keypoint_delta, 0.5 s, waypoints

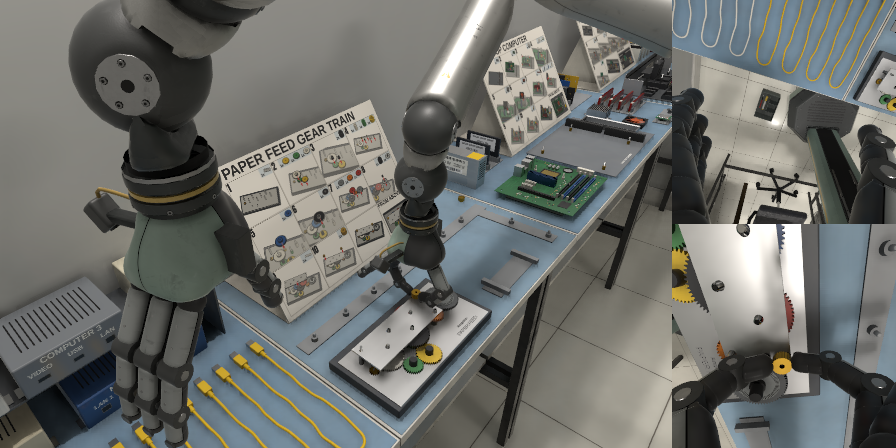R 107 570 631, 0 100 0, -71 0 71, 13, tips 0 -18 129, 23 102 129, 0 13 131, -23 102 129. L -114 306 285, 0 100 0, 49 0 87, 126, tips 0 76 145, 23 -74 147, 0 -74 147, -23 -74 147. Base. Camera 1426, -3 55 84, 100 5 0

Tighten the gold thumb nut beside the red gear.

R500500500491500509509500491t500502498i500492506m500497497r500491507 L500500500500500501500500501 B500500500
